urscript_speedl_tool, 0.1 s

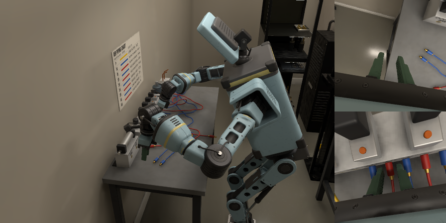R -103 870 1556, -42 90 9, 22 0 98, 28. L -123 728 948, -16 99 4, 21 0 98, 28. Base. Camera 916, -2 48 88, 100 4 0

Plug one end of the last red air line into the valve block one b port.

speedl(in_tool([0.000, 0.000, 0.000, 0.01, -0.01, -0.04]), a=5) # right
rq_move(189) # right
speedl(in_tool([0.000, 0.000, 0.000, 0.00, 0.00, 0.00]), a=5) # left
rq_move(189) # left
set_base([0.000, 0.000, 0.00])
